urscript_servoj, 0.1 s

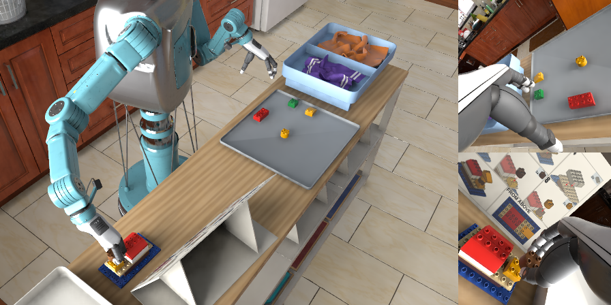R joints -43 45 71 71 83 -61 -39, 145 -759 879, 1 -1 -100, 90 -44 1, 25, tips 15 26 124, 21 66 125, 4 66 125. L joints 22 -6 -35 131 -19 -115 24, 405 65 950, 0 0 -100, -100 0 0, 96, tips 15 12 123, 21 -106 124, 4 -106 125. Torso joints 310. Base. Camera 554 -1336 1915, -12 70 -71, 98 20 3
servoj([-0.7474, 0.7909, 1.2443, 1.2454, 1.4461, -1.0674, -0.6738]) # right
rq_move(188) # right
set_thumb([0.015, 0.026, 0.124]) # right
set_index([0.021, 0.066, 0.125]) # right
set_middle([0.004, 0.066, 0.125]) # right
servoj([0.3898, -0.1001, -0.6108, 2.2906, -0.3241, -2.0054, 0.4119]) # left
rq_move(0) # left
set_thumb([0.015, 0.012, 0.123]) # left
set_index([0.021, -0.106, 0.124]) # left
set_middle([0.004, -0.106, 0.125]) # left
set_torso([0.310])
set_base([0.000, 0.000, 0.0000])

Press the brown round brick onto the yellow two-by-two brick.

servoj([-0.7135, 0.7725, 1.2176, 1.2211, 1.4507, -1.0417, -0.7039]) # right
rq_move(227) # right
set_thumb([0.015, 0.035, 0.122]) # right
set_index([0.020, 0.059, 0.123]) # right
set_middle([0.004, 0.064, 0.124]) # right
set_base([0.000, 0.000, -0.0003])
